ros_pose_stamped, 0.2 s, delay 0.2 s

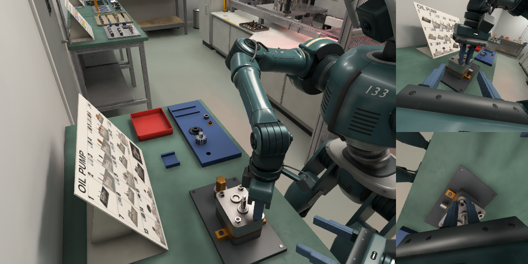R 441 102 104, 0 1 -100, 66 75 1, 19. L 395 219 138, 45 -88 -13, -89 -45 -1, 75. Base. Camera 725 447 631, -29 -76 -57, -93 37 -2
right_pose: {position: {x: 0.4411, y: 0.1017, z: 0.1038}, orientation: {x: -0.355, y: -0.935, z: -0.004, w: 0.001}}
right_gripper: {position: 0.0194}
left_pose: {position: {x: 0.3949, y: 0.2194, z: 0.1379}, orientation: {x: 0.641, y: -0.395, z: 0.562, w: 0.342}}
left_gripper: {position: 0.0750}
base: {forward: 0.0000, left: 0.0000, turn_left: 0.000}

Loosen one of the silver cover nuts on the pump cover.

right_pose: {position: {x: 0.4407, y: 0.1018, z: 0.1038}, orientation: {x: -0.595, y: -0.804, z: -0.005, w: -0.001}}
right_gripper: {position: 0.0064}
left_pose: {position: {x: 0.3946, y: 0.2196, z: 0.1377}, orientation: {x: 0.641, y: -0.395, z: 0.562, w: 0.342}}
base: {forward: -0.0002, left: 0.0000, turn_left: 0.000}
